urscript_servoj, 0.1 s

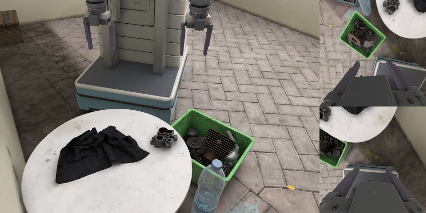R joints -39 53 131 0 -4 39, 512 2 544, 0 0 -100, 0 -100 0, 80. L joints 42 51 141 1 -12 -26, 465 354 554, 0 0 -100, 30 -95 0, 80. Torso joints 512. Camera 1322 392 960, -77 -14 -62, -21 98 4
servoj([-0.6790, 0.9304, 2.2879, 0.0040, -0.0766, 0.6740]) # right
rq_move(0) # right
servoj([0.7342, 0.8968, 2.4623, 0.0214, -0.2166, -0.4517]) # left
rq_move(0) # left
set_torso([0.512])

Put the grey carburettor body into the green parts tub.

servoj([-0.6786, 0.9304, 2.2880, 0.0012, -0.0767, 0.6764]) # right
servoj([0.5473, 0.8800, 2.3212, 0.0715, -0.0566, -0.0099]) # left
